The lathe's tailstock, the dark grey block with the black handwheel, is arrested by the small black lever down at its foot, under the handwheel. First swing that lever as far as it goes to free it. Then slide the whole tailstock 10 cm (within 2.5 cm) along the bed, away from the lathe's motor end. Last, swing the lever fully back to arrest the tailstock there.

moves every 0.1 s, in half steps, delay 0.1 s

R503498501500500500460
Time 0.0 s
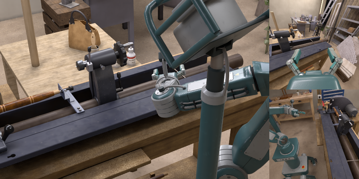C533 R522682552510508599597477492070

R495500510496500500460
R489506526487500499460
R480516548478496498470
R472526567471490498500
R469534576470484499500
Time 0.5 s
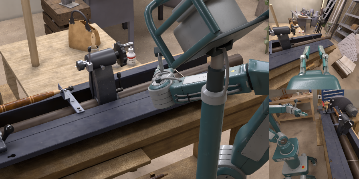C533 R518685560508520598597476497025

R471538580474480499500
R475540578478476498500
R476544578478472500500
R476546578481470501500
R478546577483468500500
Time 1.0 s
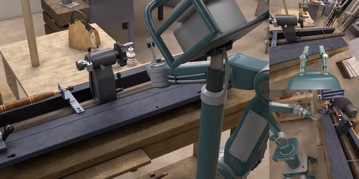C533 R510697582489542590595477522026

R479546574484466502500
R481546574484466504500
R481546572487466505500
R482544569488466507500
R483544567490464506500
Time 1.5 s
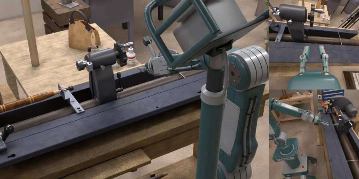C533 R504710602462553576584485552026

R482542565492464507500
R481538561494466511500
R481538557494466513500
R480534548496468512500
R480528538498472511500
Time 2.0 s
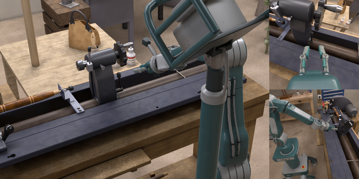C533 R498722619436553556564496577026

R486520525499478509500
R493510516500486506500
R496502506
hold
hold
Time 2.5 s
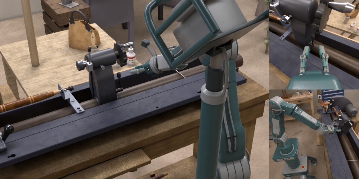C533 R495726624426549546552500585026

hold
hold
hold
R503494497
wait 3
R487506505
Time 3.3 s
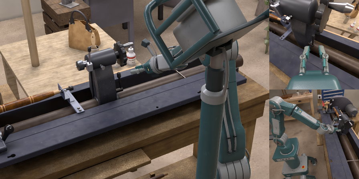C533 R495725624426549546553500585026

R469516514
R457526521
R454528524
R454528524
R459524522501500502500
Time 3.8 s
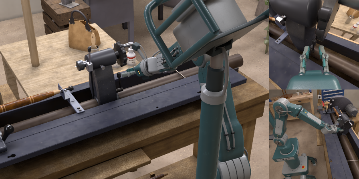C533 R485732629426549546552500585026

R469518519
R479510512
R488506507
R493502505
hold
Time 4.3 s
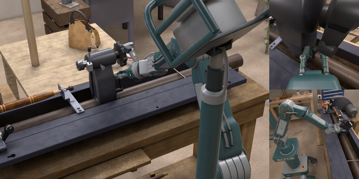C533 R478737633426548546552500585026

hold
R499496498500500500475
hold
hold
hold
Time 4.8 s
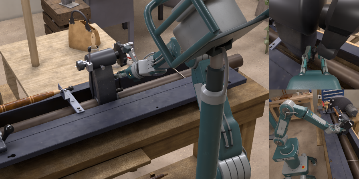C533 R478737634426549546553500585017

hold
hold
R505496490
R508496482503500501500
R513496472
R515498462503502501500
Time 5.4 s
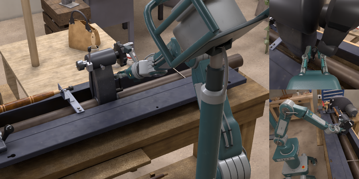C533 R478736633425547547553500585016

R519502456503504501500
R522508453500506500500
R523516455496506501500
R521522460494506502500
R519524465494506502500
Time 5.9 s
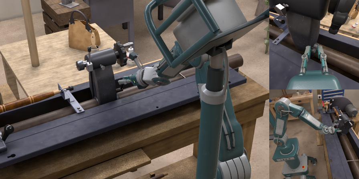C533 R483738624427544552557498582018

R514524471
R510518477496502500500
R506514483
R508514482
hold
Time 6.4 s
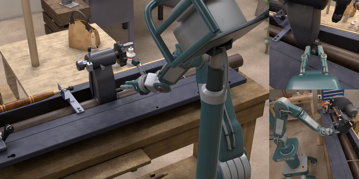C533 R485741621428543555560499580019

hold
R515514488
R525512493
R542512503
R559510514
R574508525
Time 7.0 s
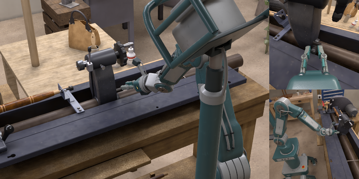C533 R486741621428543554559499581020

R582508528
R582508530
R579508527
R571508522
R560508517
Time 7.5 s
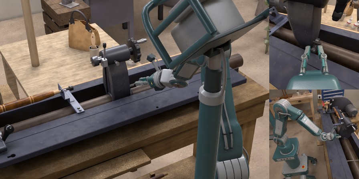C533 R501741628427544553559500581020

R547506512
R535504508
R519498505497500497500
R505490509
R495480519497498499500
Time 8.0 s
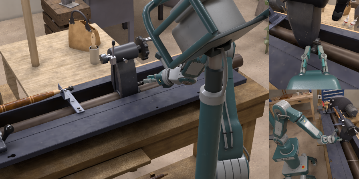C533 R507741632428545553559499581019

R488472530500494500500
R485476538499492498500
R482484543499492498500
R484492543499492498500
R487500539
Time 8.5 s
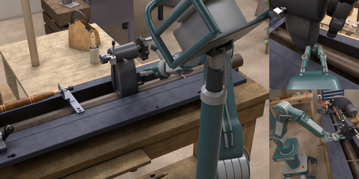C533 R503736639426547548555500584017

R490506534497498499500
R491508531
R492510529
R495510526
R497510520
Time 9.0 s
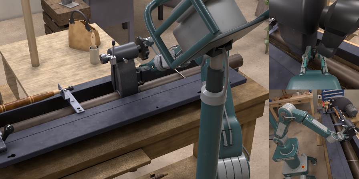C533 R499736645425548544551501586016

hold
hold
R501502508
R503498501504502499515
R504496499504502499510
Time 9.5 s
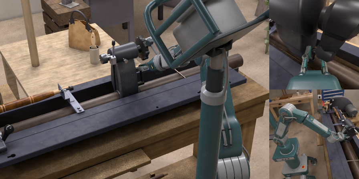C533 R499736646425548545552501586016

hold
hold
R503496497
R512490491500500500500
R524482484
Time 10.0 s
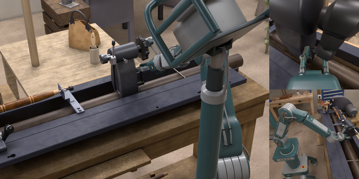C533 R499736646425548546552500585026

R538472477
R550464468500500500540
R562450461500500500540
R569440456500500500540
R565436458500500500536
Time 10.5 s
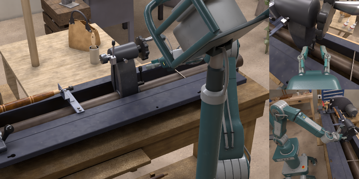C533 R512727638425548546553500585042

R557438463
R541448473
R526462484
R512478493
hold
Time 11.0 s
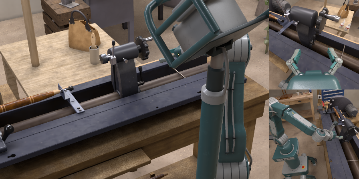C533 R524714631425548546553500585070

hold
hold
hold
hold
hold
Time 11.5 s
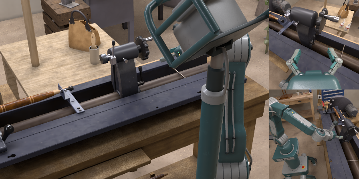C533 R524714631425548546552500585070

hold
hold
hold
hold
hold
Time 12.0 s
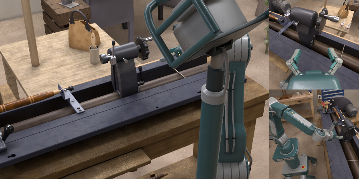C533 R524714631425548546552500585070

done
